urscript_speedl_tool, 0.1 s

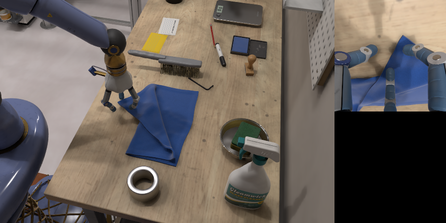R -148 786 707, 0 100 0, 78 0 63, 50, tips 0 -33 147, 28 17 147, -29 17 147. Camera 1723, 0 76 65, 100 -1 0

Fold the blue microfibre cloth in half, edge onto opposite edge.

speedl(in_tool([0.000, 0.000, 0.016, 0.00, 0.00, 0.00]), a=5)
rq_move(165)
set_thumb([0.000, 0.000, 0.000])
set_index([0.000, 0.000, 0.000])
set_middle([0.000, 0.000, 0.000])
